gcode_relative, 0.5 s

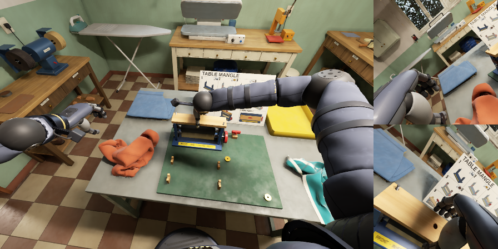R 598 -155 186, 0 -1 -100, 96 -29 0, 69, tips 15 5 125, 21 88 125, 4 88 125, -12 88 122, -28 87 109. L 535 235 302, 33 -11 -94, -89 31 -35, 44, tips 15 -17 125, 21 -77 126, 4 -76 125, -12 -77 122, -27 -79 109. Base. Camera 127 -14 708, 64 -12 -76, -18 -98 0

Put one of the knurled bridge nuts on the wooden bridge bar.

T1 G91 G1 X-12.4 Y-9.9 Z43.3 A0.0 B0.0 C0.0 S74.4
T1 M100 (thumb) 0.0 0.9 0.1
T1 M100 (little) -0.4 2.0 -0.9
